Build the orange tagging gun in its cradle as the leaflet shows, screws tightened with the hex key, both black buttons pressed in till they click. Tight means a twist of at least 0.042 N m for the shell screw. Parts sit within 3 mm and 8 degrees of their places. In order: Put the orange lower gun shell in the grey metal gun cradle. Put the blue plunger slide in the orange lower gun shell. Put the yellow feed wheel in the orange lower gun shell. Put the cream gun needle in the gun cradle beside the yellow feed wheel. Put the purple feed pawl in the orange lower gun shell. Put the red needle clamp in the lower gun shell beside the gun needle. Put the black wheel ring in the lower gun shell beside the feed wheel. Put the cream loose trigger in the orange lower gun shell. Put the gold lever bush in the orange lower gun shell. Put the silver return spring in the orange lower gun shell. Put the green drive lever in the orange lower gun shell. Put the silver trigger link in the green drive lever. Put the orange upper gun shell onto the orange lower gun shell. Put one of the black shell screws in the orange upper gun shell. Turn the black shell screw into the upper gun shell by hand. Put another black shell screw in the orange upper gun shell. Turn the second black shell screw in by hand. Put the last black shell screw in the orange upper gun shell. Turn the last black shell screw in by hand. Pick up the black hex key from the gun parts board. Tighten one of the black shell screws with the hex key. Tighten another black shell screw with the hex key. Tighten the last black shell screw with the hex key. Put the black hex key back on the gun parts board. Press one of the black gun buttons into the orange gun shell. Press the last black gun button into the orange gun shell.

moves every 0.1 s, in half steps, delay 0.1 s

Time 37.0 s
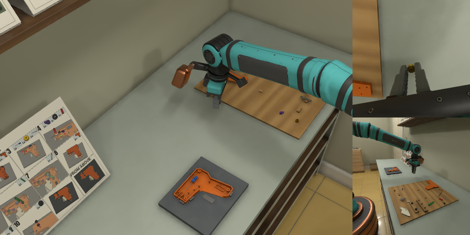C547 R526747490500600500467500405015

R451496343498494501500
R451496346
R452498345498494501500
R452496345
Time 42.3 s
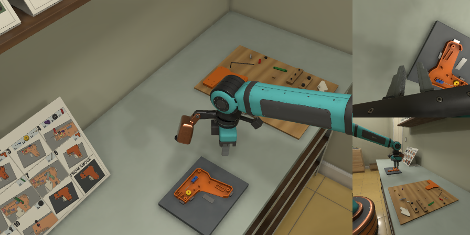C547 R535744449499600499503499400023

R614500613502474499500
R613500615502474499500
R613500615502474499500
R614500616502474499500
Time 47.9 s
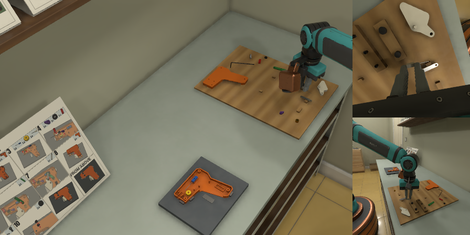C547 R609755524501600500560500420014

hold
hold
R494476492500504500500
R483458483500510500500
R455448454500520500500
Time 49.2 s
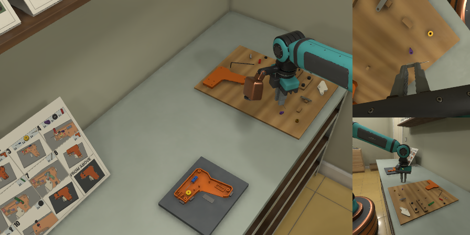C547 R574747492501600500523500403014

R382498382500538503500
R382498382500538503500
R380498383498538501500
R380500383497538503500
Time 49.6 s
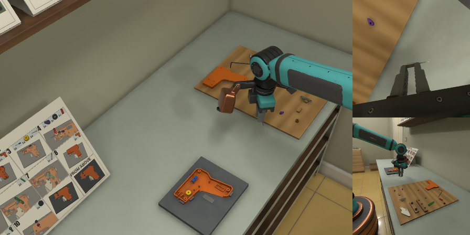C547 R557747475501600501504501400014

R380500383497536503500
R380498383500536503500
R380498383500538503500
R380498383500538503500
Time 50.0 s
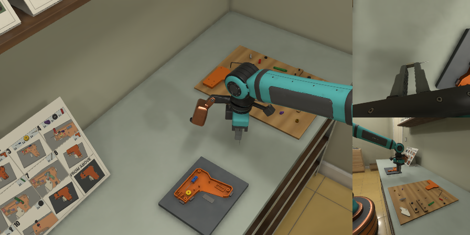C547 R537747456501600500483501401014

R380500383498538501500
R380500383498538501500
R380500383498538501500
R383500384498536501500
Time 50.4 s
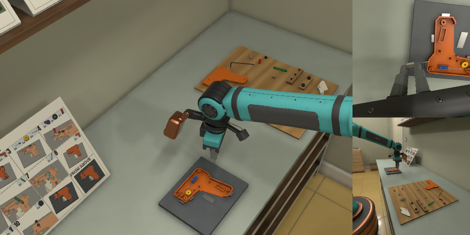C547 R517747437501600501462501408014

R388504390500536503500
R403514404498532501500
R422526422498528501500
R450536448498520501500
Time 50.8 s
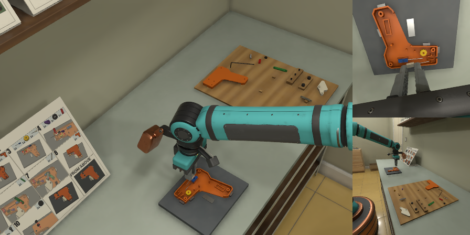C547 R499748420500600501444501417014

R473538470
R491526489500506503500
hold
hold
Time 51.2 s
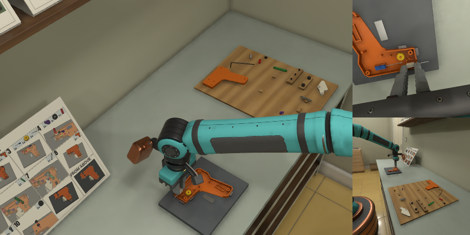C547 R494754415500600500438500421014

R502500499500500500500
hold
R502498499
R503498500
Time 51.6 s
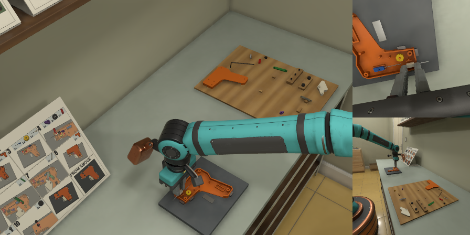C547 R494754415500600500438500421014

R503500500
hold
hold
hold
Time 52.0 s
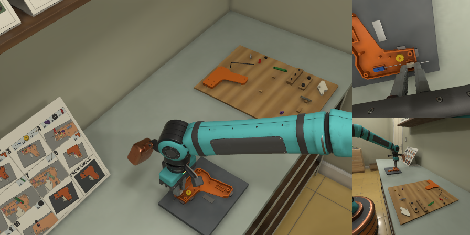C547 R494755415500600500438500421014

hold
hold
hold
R504498502
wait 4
R502498499500498500500
R502500499500496500500
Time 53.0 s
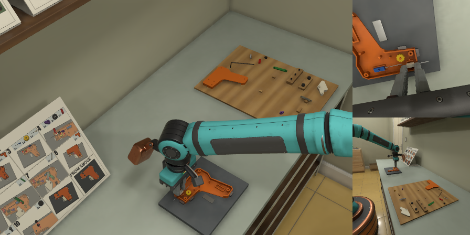C547 R495755415500600500439500421014

R502502499
R502504499
R502506499
hold
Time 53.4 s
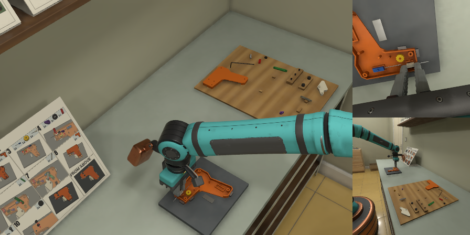C547 R494756415500600500440500420014

R504502499
R506500498
hold
hold
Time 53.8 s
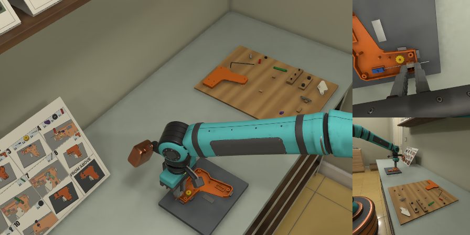C547 R495756415500600500440500420014

hold
R502500499
hold
R500500500
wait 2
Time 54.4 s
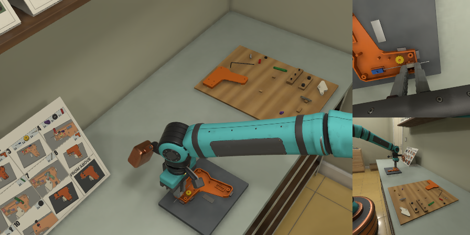C547 R495757415500600500440500420014

hold
R503498500500500500514
R503498500500500500503
R503496500
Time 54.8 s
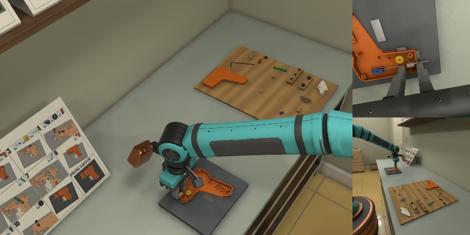C547 R495757415500600500440500420018

R503492500
R502488499
R502478499
R506468501
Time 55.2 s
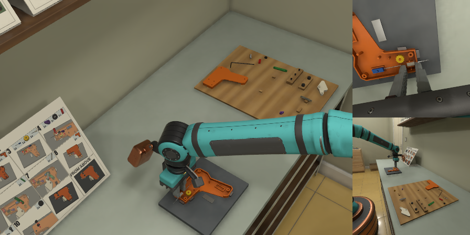C547 R494756415500600500440500420017

R517448512500494500500
R533434527500486500500
R561438556500478500500
R589456580500472500500
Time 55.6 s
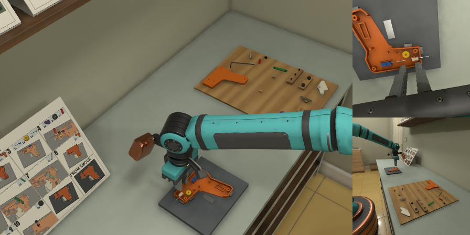C547 R499747419500600500445500417017

R609478597500468500500
R615490602500466500500
R615496605500466500500
R616498606500466500500
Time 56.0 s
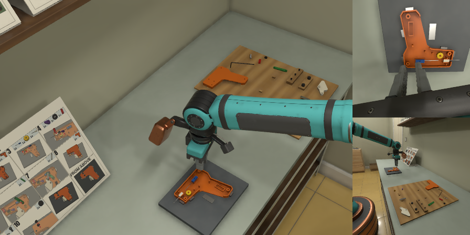C547 R516744435500600499461499408017

R616498606502466499500
R619498607502466499500
R618498605502466499500
R618500608502466499500
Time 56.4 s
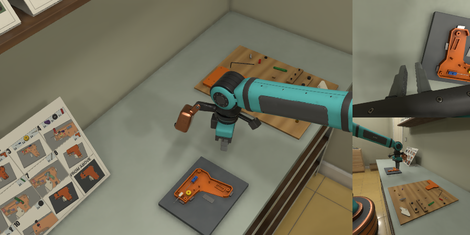C547 R535744453500600499480499402017

R616498606502466499500
R616498606502466499500
R618498605502466499500
R618498608502466499500
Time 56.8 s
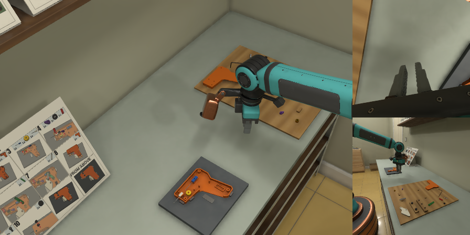C547 R554744470500600499499499400017

R618500608502466499500
R616500606502466499500
R612506602502468499500
R605514595502468499500
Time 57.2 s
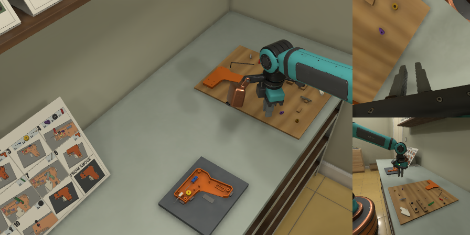C547 R573744487499600499518499402017

R586534579502472499500
R564548559503476497500
R538552533503484497500
R517546514502490499500
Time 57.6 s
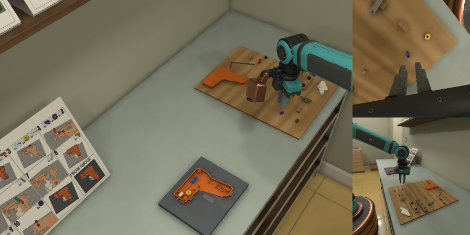C547 R585751499500600500532500405017

R505530503
hold
hold
hold
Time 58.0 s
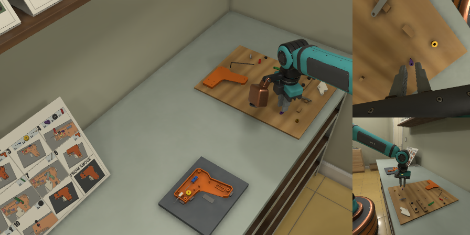C547 R586755499500600500534500406017

hold
hold
R500498497
R497498497
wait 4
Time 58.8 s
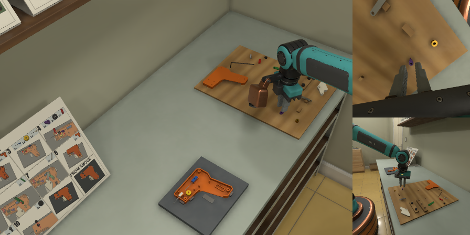C547 R585755499500600500534500406017

R500508497502498499500
R500518497502496499500
R500524497
R502522499500496500500
R500518500
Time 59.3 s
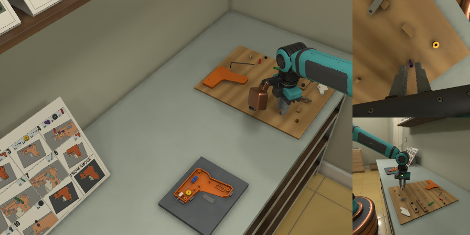C547 R585759499500600500536500407017

R502512499
R499508498
R500504497
hold
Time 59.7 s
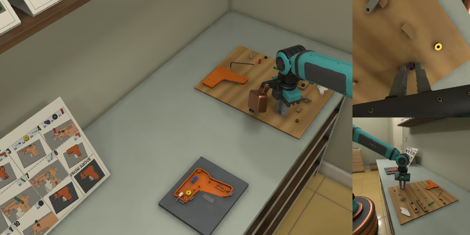C547 R585761499500600500537500407017

hold
hold
R500498500500500500491
hold
hold
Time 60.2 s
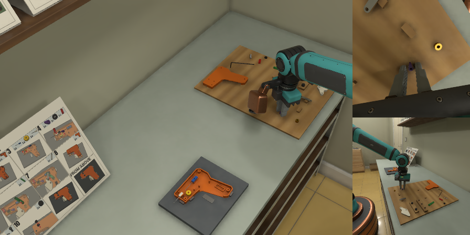C547 R585761499500600500537500407009

hold
hold
R500492497
R500486497
R500478497
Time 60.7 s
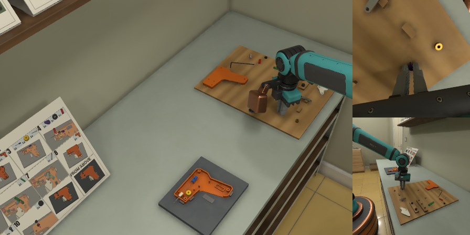C547 R585760499500600500537500407009

R502472499
R502470499
R502472499
R500480497
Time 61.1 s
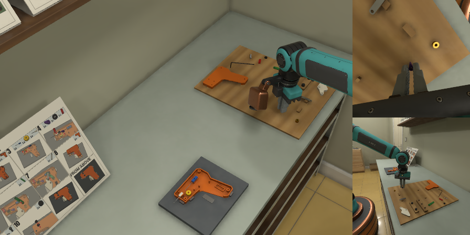C547 R585756499500600500537500407009

hold
hold
hold
R497482497500512500500
R492466491500528500500
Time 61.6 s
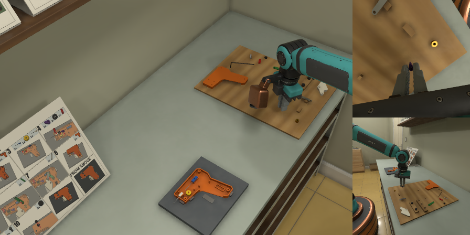C547 R585755499500600500537500407009

R473454470500550500500
R451456447500566500500
R430468428500576500500
R423482419500582500500
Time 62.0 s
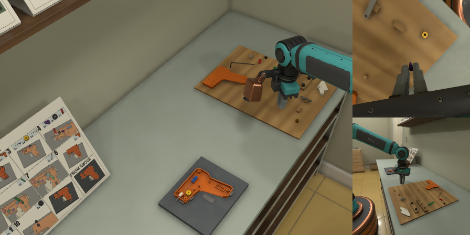C547 R580748494500600500509500400009

R417492415501584502500
R417496413501586502500
R416498411501586502500
R416498411498586501500
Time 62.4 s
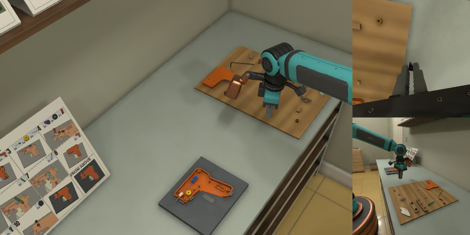C547 R567747480501600500462500408009

R417498413500586503500
R416498414500586503500
R417498413501586502500
R417498413500586500500
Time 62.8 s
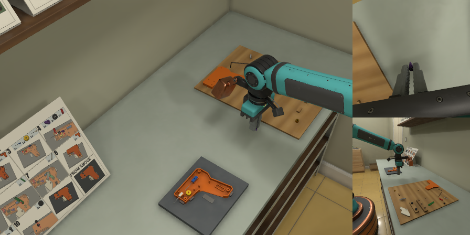C547 R553747466500600500422500437009

R417498413500586500500
R416498414498586501500
R416498414498586501500
R417498413498586501500
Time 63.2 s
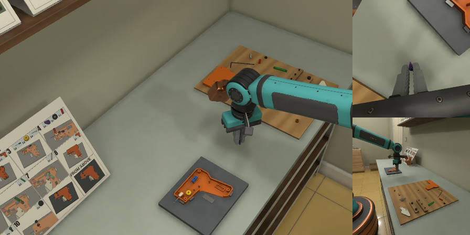C547 R539747452501600500402501481009

R417498413500586500500
R417498413501586502500
R416498414501586502500
R419498414498584501500
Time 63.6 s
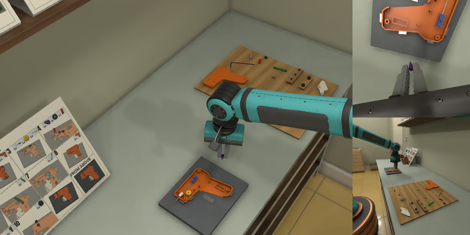C547 R525747438501600501405500530009

R421500417498584501500
R424506420498580501500
R434514433498572501500
R447522445498560501500
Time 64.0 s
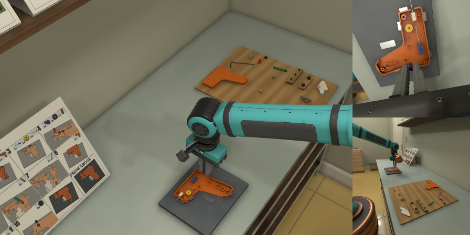C547 R511748424501600501429500571009

R468530464498542501500
R485530481498526501500
R496522493
R502510499500506500500
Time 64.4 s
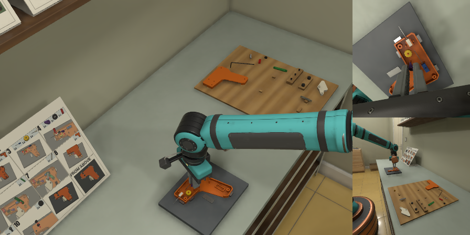C547 R506753418500600500448500586009

R502502499500502500500
hold
hold
hold
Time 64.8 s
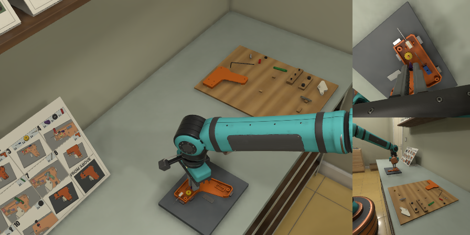C547 R506754418501600500450500586009

hold
hold
R504496502
hold
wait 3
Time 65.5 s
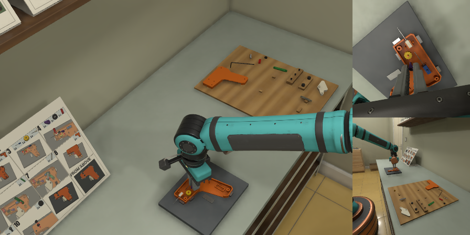C547 R506754419501600500450500586009

R502502499498502501500
R502506499498506501500
R502508499
R503506500
R503506500
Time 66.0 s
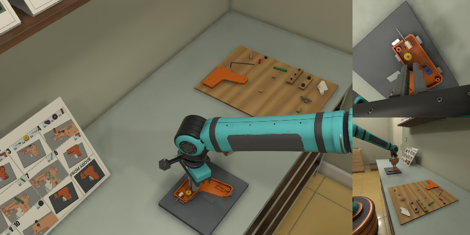C547 R506755418500600500452500588009

R503506500
R502506499
R502506499
hold
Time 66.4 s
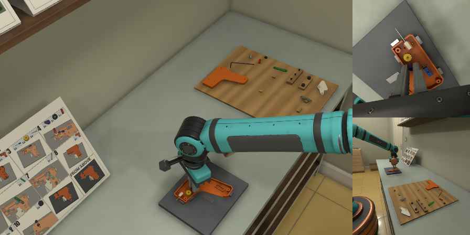C547 R506756419500600500452501588009

hold
hold
hold
R503498500500500500503
hold
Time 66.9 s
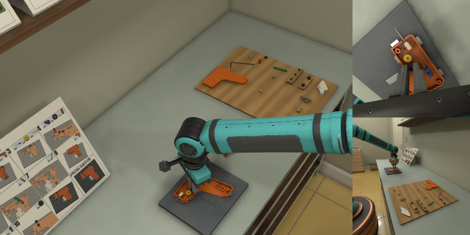C547 R506757419500600500452500588010

R503496500
R502492499
R502484499
R502474499
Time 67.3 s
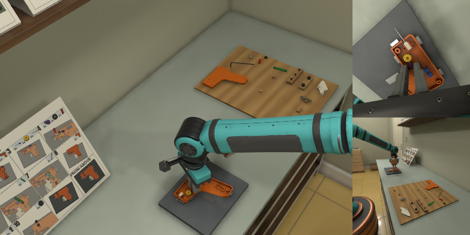C547 R506756419500600499452501588012

R508456509500498500500
R514436527500494500500
R530432558500488500505
R548446595500484500500
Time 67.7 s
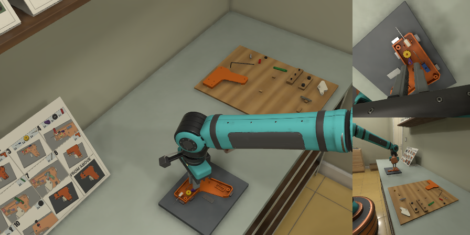C547 R507748422500600499450501586017

R560468627501480502500
R567486641501480502500
R568494646501478502500
R570498647502480499500
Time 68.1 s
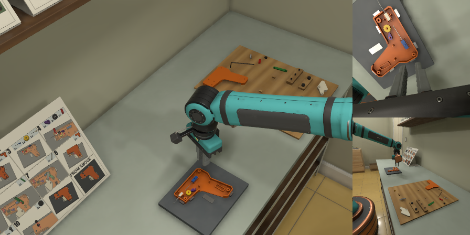C547 R516744441500600499441501581017

R571498649502480499500
R571498649502480499500
R571500649503478500500
R571498649503478500500
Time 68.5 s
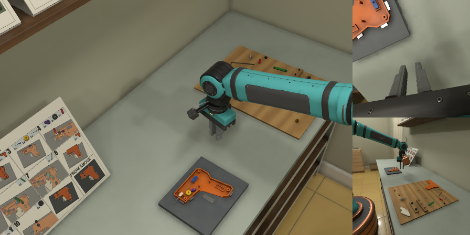C547 R527744465500600499432501573017

R571498649503478500500
R571498649502480499500
R571500649502480499500
R570500647502480499500
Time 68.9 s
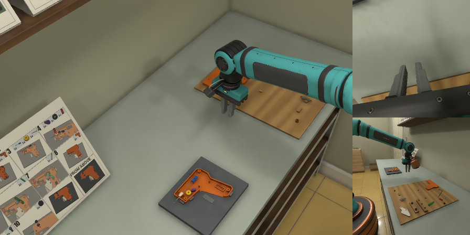C547 R538744489500600499423500564017

R570500647502478499500
R568498649503478500500
R569500650503478500500
R569498650503480500500
